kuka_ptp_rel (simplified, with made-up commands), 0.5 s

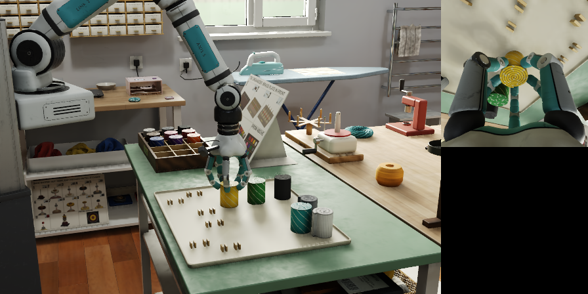R joints 38 46 106 0 28 -84, 461 -312 871, 0 0 -100, 70 71 0, 47, tips 0 -31 147, 29 -10 146, 18 26 146, -19 26 146, -31 -10 147. Torso joints 780. Base. Camera -382 -1441 1396, 56 78 -28, 81 -59 -1

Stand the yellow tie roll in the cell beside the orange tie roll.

PTP_REL {A1 -2.67, A2 -10.14, A3 3.64, A4 -0.06, A5 6.39, A6 1.74}
GRIP(32.8)
